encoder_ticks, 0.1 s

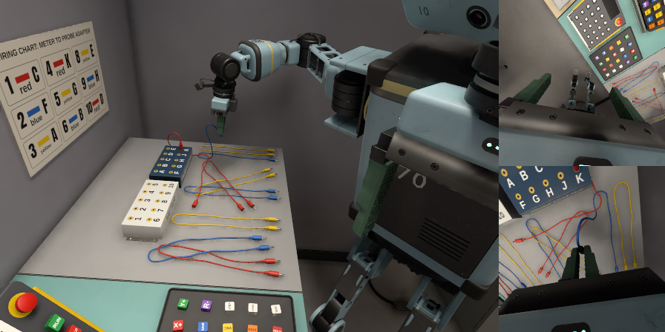R joints 94 125 -86 119 91 -81 42, 175 -613 155, 3 -5 -100, -74 -67 1, 11. L joints 126 21 -76 76 -75 114 -119, 486 115 417, 0 -1 -100, 0 -100 1, 110. Torso joints 486. Base. Camera 696 134 587, -56 -63 -53, -77 63 7
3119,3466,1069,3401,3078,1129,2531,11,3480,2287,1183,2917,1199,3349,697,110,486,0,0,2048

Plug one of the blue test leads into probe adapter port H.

3132,3428,1068,3393,2987,1196,2574,0,3480,2287,1183,2917,1199,3349,696,110,486,0,0,2048
